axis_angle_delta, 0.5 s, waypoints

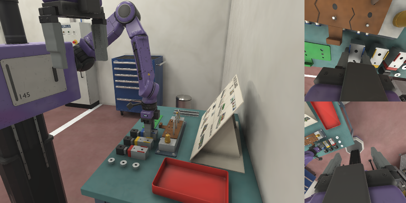R 479 -105 424, 0 0 -100, 0 -100 0, 94. L 404 288 32, 0 0 -100, 18 -98 0, 38. Base. Camera 773 -366 468, -44 82 -35, 88 47 -2

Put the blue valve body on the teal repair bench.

right position: 0.0 0.0 0.0
left position: 0.0 -0.1 -0.6; rotation: -0.90 -0.28 0.35 0.1; gripper: 3.2
base: 0.0 0.0 0.0
